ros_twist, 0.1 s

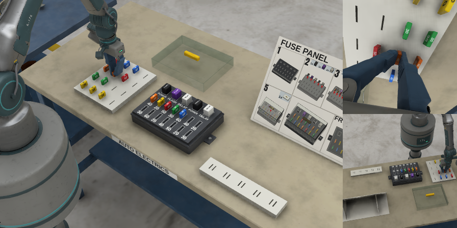R 554 28 32, -1 0 -100, 18 98 -1, 8. Base. Camera -552 -984 1221, 59 41 -70, 50 -86 -8

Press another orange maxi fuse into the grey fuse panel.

twist: {linear: {x: 0.001, y: 0.000, z: 0.100}, angular: {x: 0.00, y: 0.00, z: 0.00}}
gripper: {position: 0.000}
cmd_vel: {linear: {x: 0.000, y: 0.000}, angular: {z: 0.00}}
